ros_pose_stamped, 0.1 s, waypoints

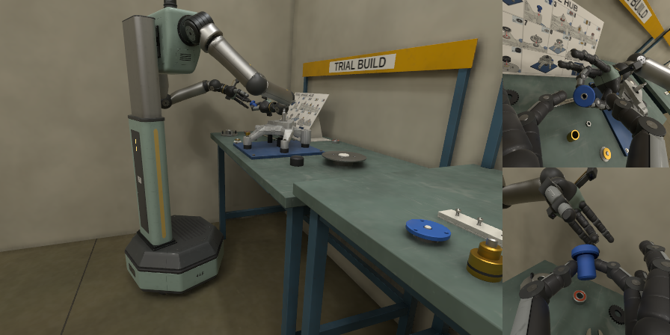R 521 -102 972, 4 100 1, 95 -4 32, 19, tips 0 -19 144, 23 77 145, 0 17 146, -23 78 145. L 506 -46 1014, 46 -83 -31, -69 -55 46, 54, tips 0 37 145, 23 -103 129, 0 -35 147, -23 -102 130. Base. Camera -641 -1437 1088, 62 73 -28, 76 -65 1
right_pose: {position: {x: 0.5206, y: -0.1022, z: 0.9722}, orientation: {x: -0.422, y: -0.565, z: -0.584, w: 0.402}}
right_gripper: {position: 0.0186}
right_thumb: {thumb_x: 0.0000, thumb_y: -0.0191, thumb_z: 0.1440}
right_index: {index_x: 0.0230, index_y: 0.0773, index_z: 0.1449}
right_middle: {middle_x: 0.0000, middle_y: 0.0172, middle_z: 0.1461}
right_ring: {ring_x: -0.0230, ring_y: 0.0779, ring_z: 0.1454}
left_pose: {position: {x: 0.5060, y: -0.0463, z: 1.0139}, orientation: {x: 0.777, y: -0.222, z: 0.416, w: 0.417}}
left_gripper: {position: 0.0538}
left_thumb: {thumb_x: 0.0000, thumb_y: 0.0367, thumb_z: 0.1449}
left_index: {index_x: 0.0230, index_y: -0.1031, index_z: 0.1286}
left_middle: {middle_x: 0.0000, middle_y: -0.0347, middle_z: 0.1465}
left_ring: {ring_x: -0.0230, ring_y: -0.1016, ring_z: 0.1302}
base: {forward: 0.0000, left: 0.0000, turn_left: 0.000}

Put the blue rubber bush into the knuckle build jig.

right_pose: {position: {x: 0.5193, y: -0.1014, z: 0.9722}, orientation: {x: -0.422, y: -0.566, z: -0.584, w: 0.402}}
right_gripper: {position: 0.0036}
right_thumb: {thumb_x: 0.0000, thumb_y: -0.0064, thumb_z: 0.1388}
right_index: {index_x: 0.0230, index_y: 0.0774, index_z: 0.1448}
right_middle: {middle_x: 0.0000, middle_y: -0.0036, middle_z: 0.1366}
left_pose: {position: {x: 0.5060, y: -0.0459, z: 1.0142}, orientation: {x: 0.777, y: -0.221, z: 0.415, w: 0.418}}
left_gripper: {position: 0.0540}
left_thumb: {thumb_x: 0.0000, thumb_y: 0.0369, thumb_z: 0.1443}
left_index: {index_x: 0.0230, index_y: -0.1028, index_z: 0.1291}
left_middle: {middle_x: 0.0000, middle_y: -0.0355, middle_z: 0.1466}
left_ring: {ring_x: -0.0230, ring_y: -0.1028, ring_z: 0.1293}
base: {forward: 0.0006, left: -0.0005, turn_left: 0.000}
